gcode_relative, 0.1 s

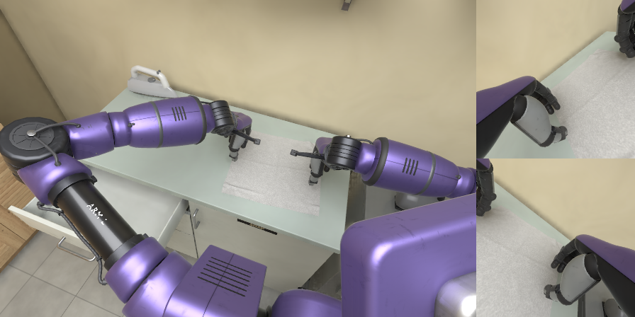R 731 185 964, 0 0 -100, 100 0 0, 57, tips 26 40 218, 37 123 219, 7 123 219, -22 124 213, -48 128 191. L 731 518 964, 0 0 -100, -100 0 0, 57, tips 26 -40 218, 37 -123 220, 7 -123 219, -22 -124 213, -48 -127 191. Camera 6 308 1807, 62 18 -77, 34 -94 6

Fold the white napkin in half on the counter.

T1 G91 G1 X7.7 Y-1.2 Z-4.5 A0.0 B0.0 C1.3 S56.5
T2 G91 G1 X1.1 Y-2.3 Z-4.6 A0.0 B0.0 C1.2 S56.6
